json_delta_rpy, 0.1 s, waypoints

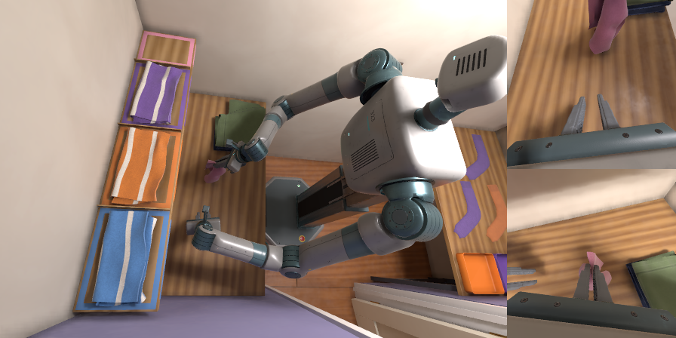R 571 -57 181, 53 -7 -84, -35 -93 -15, 9. L 618 156 84, 6 -45 -89, -99 -13 0, 29. Base. Camera 584 338 1202, -16 -35 -92, -98 -1 17

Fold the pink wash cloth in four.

{"right": {"position": {"x": -0.1, "y": -0.1, "z": -0.4}, "grip": 0.05}, "left": {"position": {"x": 0.6, "y": 0.7, "z": -0.8}, "rotation": {"roll": 0.6, "pitch": 0.1, "yaw": -0.6}}, "base": {"forward": -0.1, "left": -0.2, "turn_left": 0.0}}
